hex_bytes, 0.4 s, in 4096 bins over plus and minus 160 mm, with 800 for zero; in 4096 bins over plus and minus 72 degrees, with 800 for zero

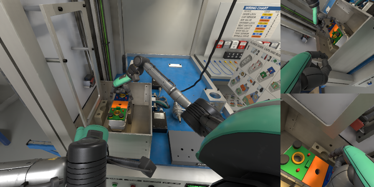R -94 432 542, 0 100 -1, -100 0 6, 66, tips 15 -9 124, 15 102 125, 6 43 74, -10 40 66, -21 39 59. L -127 364 199, -35 93 7, 4 9 -99, 0, tips 33 -78 95, 29 -110 121, 5 -40 64, -10 -37 59, -22 -38 54. Base. Head -36 36. Camera 1436, 1 60 80, 100 -2 0

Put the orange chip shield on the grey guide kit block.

7FB8228778008008004F9800800800800800800800800800800800800800800800800800800800800800FFF800800800800800800800800800800800800800800800800800800800800
